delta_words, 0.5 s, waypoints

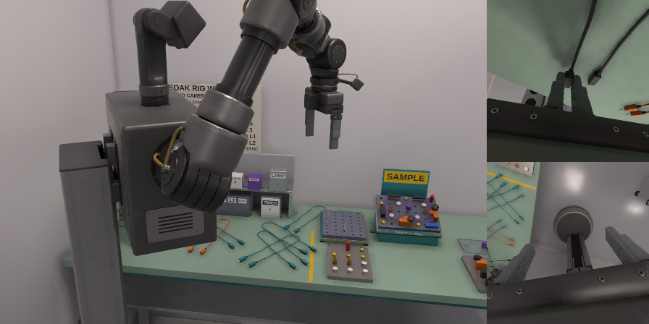R 196 324 1106, 0 100 0, 35 0 -94, 110. L -406 844 1538, 13 92 -38, 95 0 31, 12. Base. Camera 883, 0 33 94, 100 0 0

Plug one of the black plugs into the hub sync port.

R right 1 near 1 tipaway 0 L right 30 up 101 away 12 cw 19 close 12 B500500500
